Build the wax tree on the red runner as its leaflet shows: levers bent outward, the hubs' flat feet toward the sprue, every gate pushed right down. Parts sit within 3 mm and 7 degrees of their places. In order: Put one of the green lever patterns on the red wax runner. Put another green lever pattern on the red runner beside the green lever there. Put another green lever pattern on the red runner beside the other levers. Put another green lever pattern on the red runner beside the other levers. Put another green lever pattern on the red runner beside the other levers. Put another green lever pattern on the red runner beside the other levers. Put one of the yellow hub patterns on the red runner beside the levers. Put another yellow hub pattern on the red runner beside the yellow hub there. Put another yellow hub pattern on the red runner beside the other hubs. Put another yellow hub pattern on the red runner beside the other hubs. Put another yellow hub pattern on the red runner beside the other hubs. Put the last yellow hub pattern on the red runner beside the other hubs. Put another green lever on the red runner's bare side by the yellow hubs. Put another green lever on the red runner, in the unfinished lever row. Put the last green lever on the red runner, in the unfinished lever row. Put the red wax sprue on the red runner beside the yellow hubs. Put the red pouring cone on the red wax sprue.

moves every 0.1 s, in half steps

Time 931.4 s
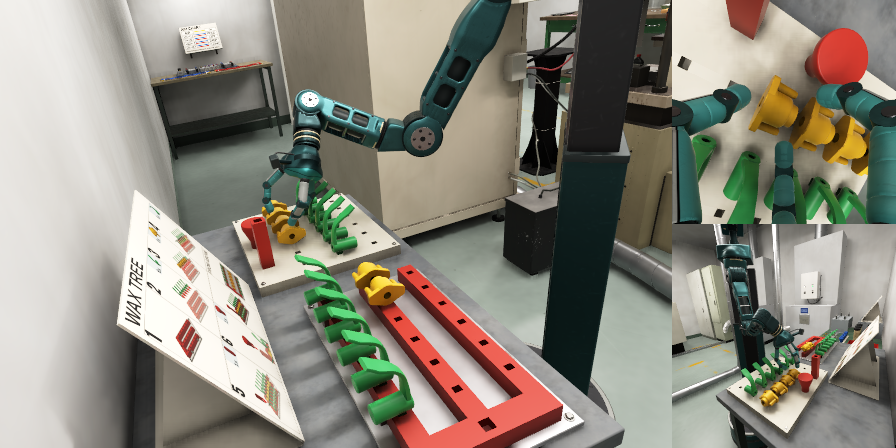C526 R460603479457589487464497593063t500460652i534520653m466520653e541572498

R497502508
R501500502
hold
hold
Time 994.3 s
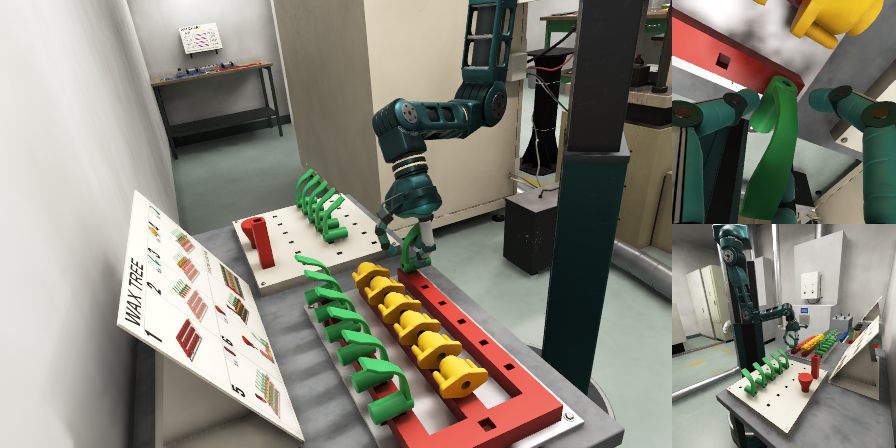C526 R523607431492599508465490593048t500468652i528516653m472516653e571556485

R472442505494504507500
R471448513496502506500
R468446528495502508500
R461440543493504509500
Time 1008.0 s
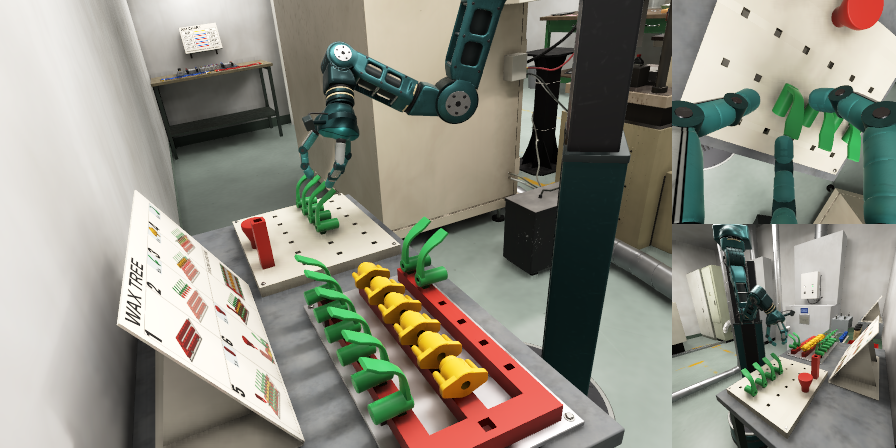C526 R484583480464593496468492594048t500468653i528516652m472516653e560554495

R490520590499498513500
R496538557501498508500
R496556523
R495572498502500499500
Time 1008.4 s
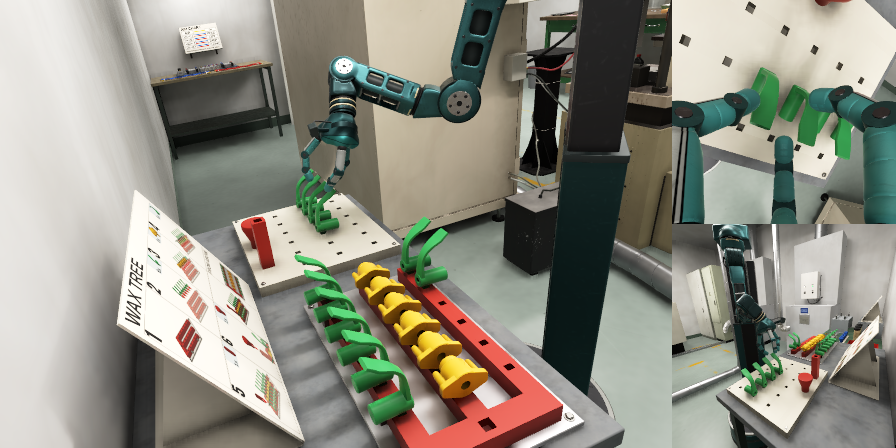C526 R483592490459591495467491594048t500468653i528516652m472516653e563555498

R490578487503500497500
R489564489506500498500
R490542497
R494520502
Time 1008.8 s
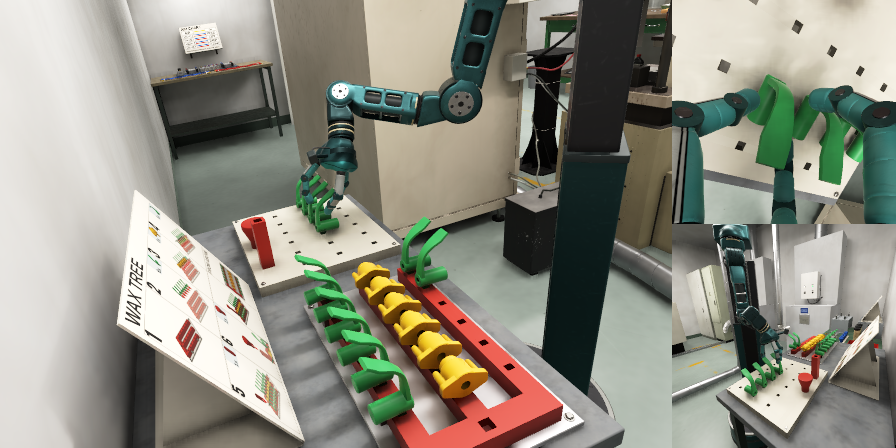C526 R481604489461592497467489594048t500468653i528516652m472516653e563555497

hold
hold
hold
R499502498502502493500
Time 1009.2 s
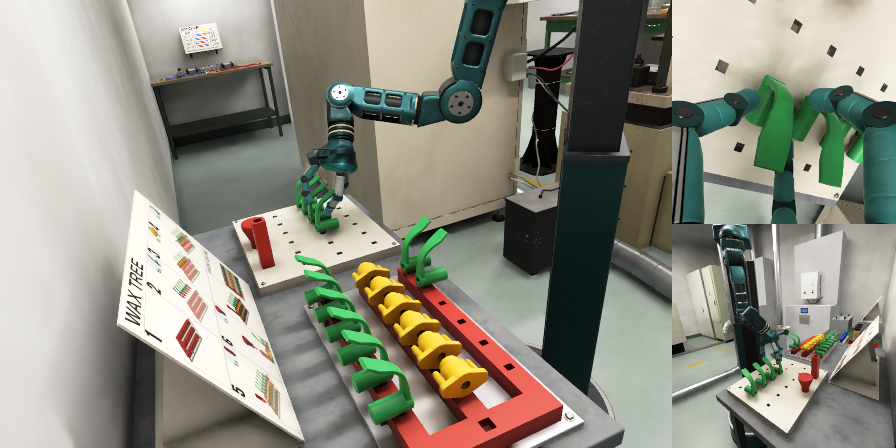C526 R481604489461592497467489594048t500468653i528516652m472516653e563555497

R497504497502502484500
R495506498502500478500
R494510500503500473500
R496516500501500476500
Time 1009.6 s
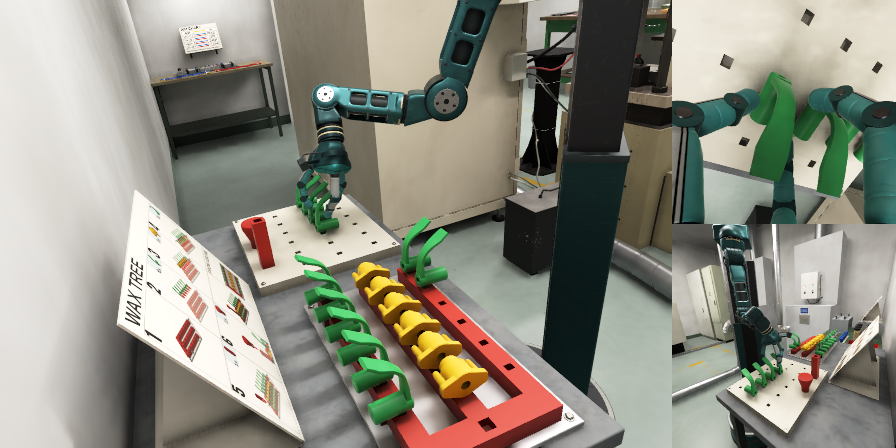C526 R481606489476597499466493594048t500468653i528516652m472516653e555553498

R498520501501500480500
R502528499501500485500
R502534499502500489500
R502536499
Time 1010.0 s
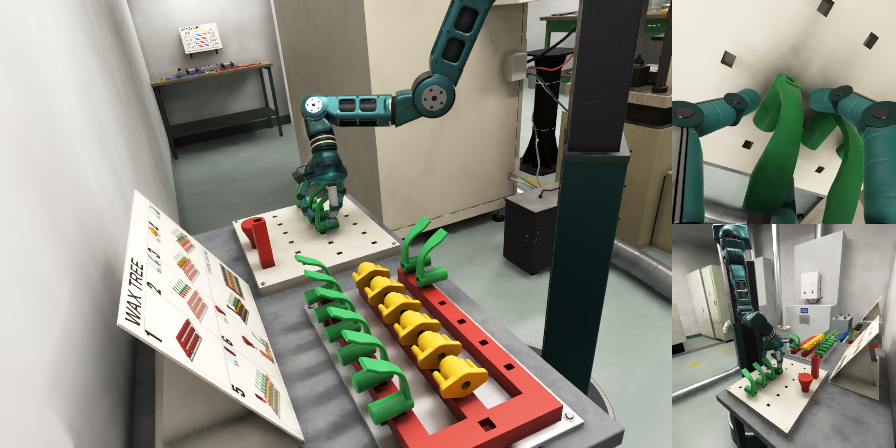C526 R481612488486599500465495594048t500468653i528516652m472516653e549551498

R502530499
R502518499500500500500
hold
hold
hold
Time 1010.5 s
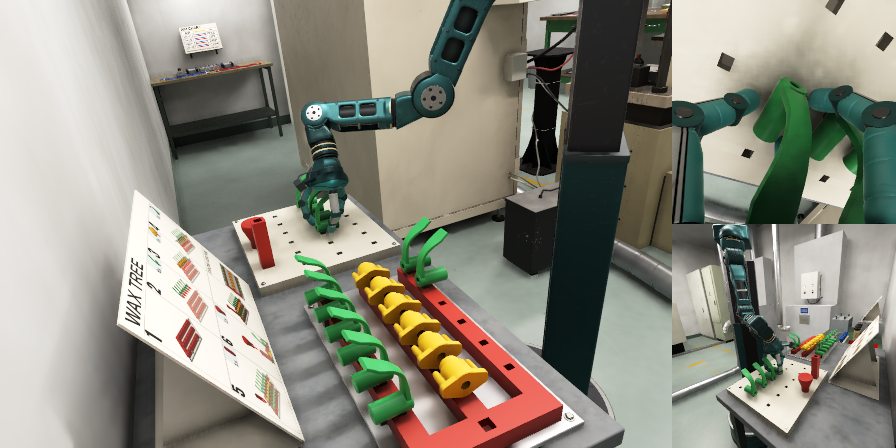C526 R481616488486599500465495594048t500468653i528516652m472516653e549550498

hold
Rt500507501i496498501m505497501
Rm504498501
Rt500508500i496498501m504497501
Rt500507499i495497500m506497500
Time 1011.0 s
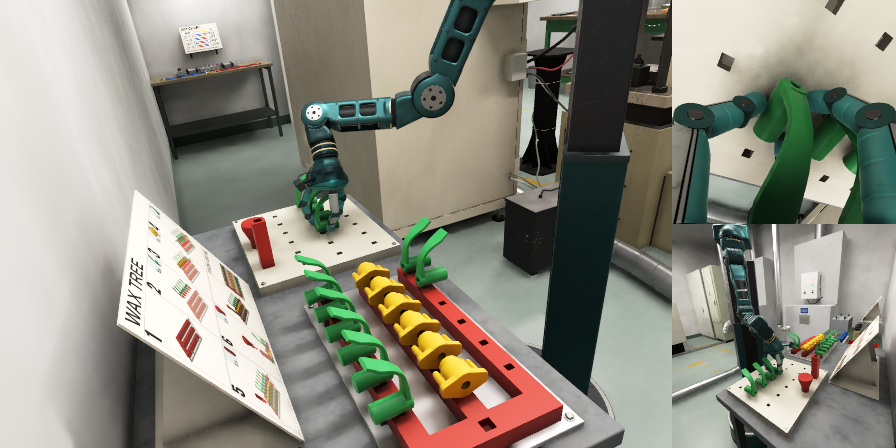C526 R481616488486599500465495594039t500475654i525514654m475514654e549550498

Rt500511498i494497500
Rt500511497i494497499m507496499
Rt500512496i493496499
Rt500515494
Rt500516493
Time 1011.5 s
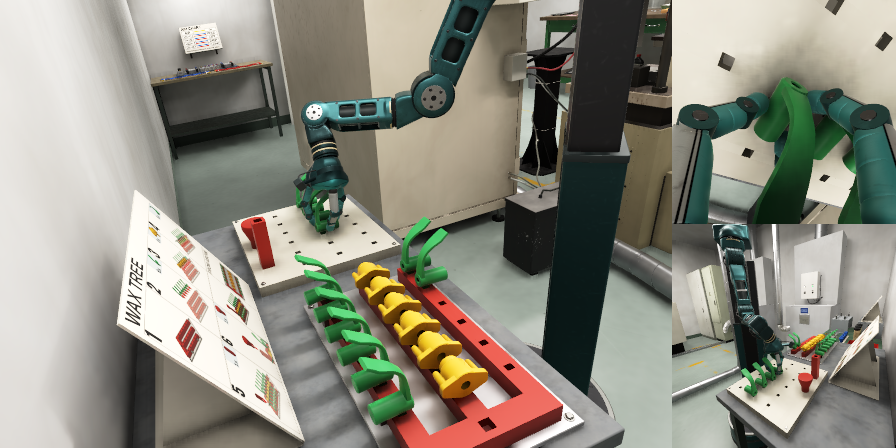C526 R481615488486599500465495594036t500477654i523514655m476514655e549550498

Rt500517492
hold
hold
R500490500
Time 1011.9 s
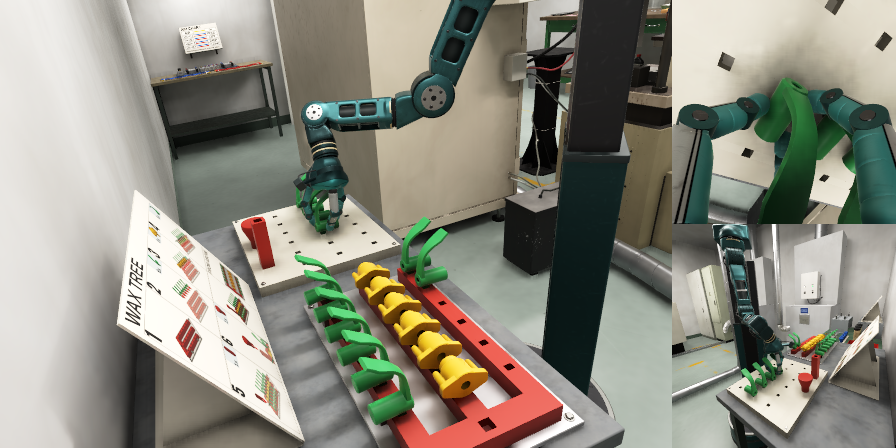C526 R481615488486599500465495594036t500477653i524514655m475514655e549551498

R500478500
R500468500
R501462497
R508456482499500498500
